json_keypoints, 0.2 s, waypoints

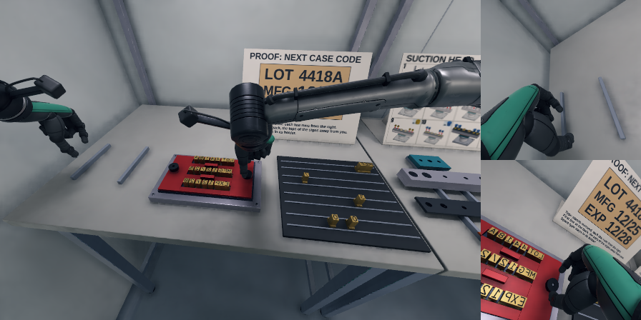R 501 -39 66, 0 1 -100, 96 -28 0, 22, tips 15 21 124, 14 74 125, 6 44 74, -10 40 66, -22 39 57. L 555 384 101, 0 0 -100, -99 -16 0, 26, tips 15 -18 124, 15 -75 125, 6 -43 74, -10 -40 66, -21 -39 59. Base. Camera 180 -4 374, 74 -4 -67, -5 -100 1
{"right": {"points": [501.4, -39.9, 185.6, 480.9, -32.7, 65.7, 521.7, -44.4, 65.6], "thumb": [14.8, 21.3, 124.1], "index": [14.4, 74.0, 125.3], "middle": [6.3, 43.6, 73.7], "ring": [-9.9, 40.5, 65.5], "little": [-21.8, 39.4, 57.4]}, "left": {"points": [555.2, 384.0, 220.9, 532.7, 380.8, 100.9, 577.9, 388.1, 101.0], "thumb": [15.2, -18.3, 123.8], "index": [15.0, -75.2, 125.3], "middle": [6.0, -43.0, 74.3], "ring": [-9.7, -40.4, 65.7], "little": [-21.0, -39.1, 59.4]}, "base": [0.0, 0.0, 0.000]}

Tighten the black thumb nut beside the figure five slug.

{"right": {"points": [515.8, 33.8, 202.7, 495.5, 40.7, 82.8, 535.7, 29.2, 82.6], "thumb": [15.0, 21.2, 124.2], "index": [14.8, 72.4, 125.3], "middle": [6.3, 43.2, 72.7], "ring": [-9.9, 40.5, 66.0], "little": [-20.9, 39.4, 59.7]}, "left": {"points": [555.2, 384.5, 221.0, 532.8, 380.7, 101.0, 577.8, 388.0, 101.0], "index": [14.6, -74.4, 125.3], "middle": [6.0, -43.1, 74.5], "ring": [-9.7, -40.4, 65.1], "little": [-20.7, -39.2, 59.5]}, "base": [0.0, 0.1, 0.001]}
